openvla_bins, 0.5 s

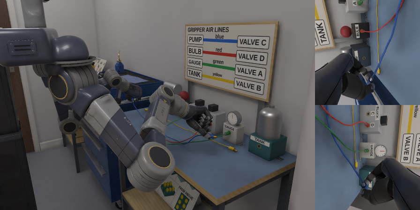R 191 109 912, 65 76 -9, 45 -28 85, 3, tips 15 34 124, 16 58 126, 7 45 63, -10 42 57, -22 42 52. L -133 -27 1346, -17 40 90, -98 -2 -18, 4, tips 15 -34 124, 16 -59 125, 6 -45 63, -10 -43 56, -22 -41 51. Base. Camera 495, -2 -95 -30

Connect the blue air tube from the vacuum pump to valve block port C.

68 109 176 127 60 106 0 128 125 129 127 130 129 128 128 128 127 129 127 128 128 127 131 126 166 131 192 165 1 128 121 125 129 135 125 128 128 128 128 127 128 128 128 128 128 128 128
